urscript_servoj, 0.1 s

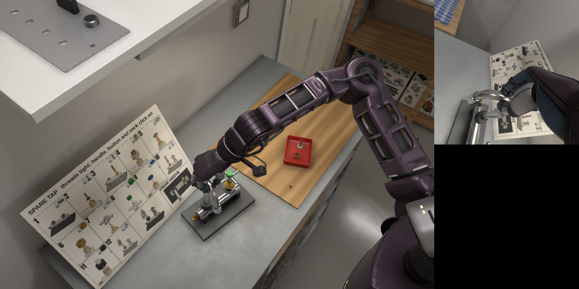R joints 120 27 -107 103 -81 46 -159, 490 43 227, 6 0 -100, 56 83 3, 7, tips 12 27 104, 20 45 105, 5 50 105, -9 36 47, -18 35 43. Torso joints 692. Base. Camera 193 365 965, 39 -47 -79, -78 -63 -1
servoj([2.0887, 0.4749, -1.8715, 1.8048, -1.4054, 0.7941, -2.7809])
rq_move(232)
set_thumb([0.012, 0.027, 0.104])
set_index([0.020, 0.045, 0.105])
set_middle([0.005, 0.050, 0.105])
set_ring([-0.009, 0.036, 0.047])
set_little([-0.018, 0.035, 0.043])
set_torso([0.692])
set_base([0.000, 0.000, 0.0000])

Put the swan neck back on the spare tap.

servoj([2.0985, 0.4767, -1.8840, 1.8312, -1.4478, 0.7764, -2.7450])
rq_move(255)
set_thumb([0.013, 0.035, 0.102])
set_index([0.019, 0.040, 0.102])
set_middle([0.005, 0.046, 0.104])
set_little([-0.018, 0.034, 0.044])
set_base([0.000, 0.000, -0.0003])
